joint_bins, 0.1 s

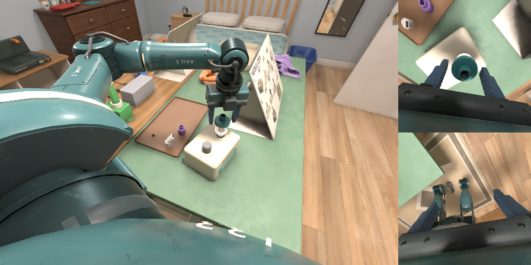R joints 89 47 -56 130 -67 115 -93, 303 -179 317, 0 0 -100, 0 -100 0, 110. L joints 84 61 -85 108 -98 92 -82, 449 299 162, 5 8 -100, 78 -63 -1, 64. Torso joints 405. Base. Head 44 45. Camera 88 56 535, 51 49 -71, 69 -72 0

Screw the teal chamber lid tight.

128 128 128 128 128 128 128 255 127 127 129 122 136 128 127 148 128 128 128 128 128 128
